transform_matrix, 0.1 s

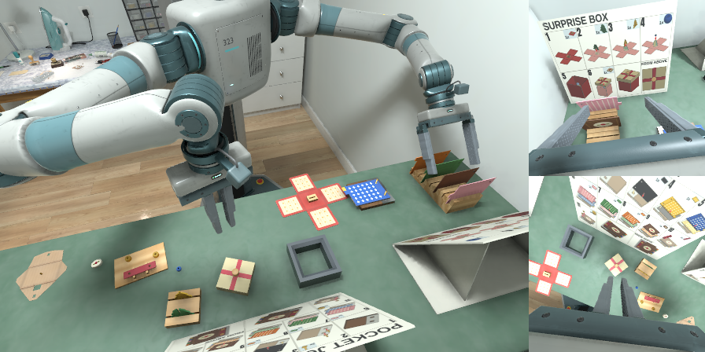R 513 -407 260, 1 -2 -100, -21 -98 2, 18. L 768 203 159, 62 -36 -70, -50 -87 0, 128. Base. Camera 804 -549 707, -52 46 -72, 70 71 -4
right matrix: 0.977 -0.212 0.007 0.513 -0.212 -0.977 -0.022 -0.407 0.011 0.020 -1.000 0.260; gripper: 0.018
left matrix: 0.605 -0.498 0.621 0.768 -0.347 -0.867 -0.358 0.203 0.716 0.001 -0.698 0.159; gripper: 0.128
base: 0.000 0.000 0.000

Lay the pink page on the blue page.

right matrix: 0.977 -0.212 0.007 0.513 -0.212 -0.977 -0.023 -0.407 0.011 0.021 -1.000 0.260
left matrix: 0.463 -0.498 0.733 0.789 -0.263 -0.867 -0.423 0.231 0.847 0.002 -0.532 0.161
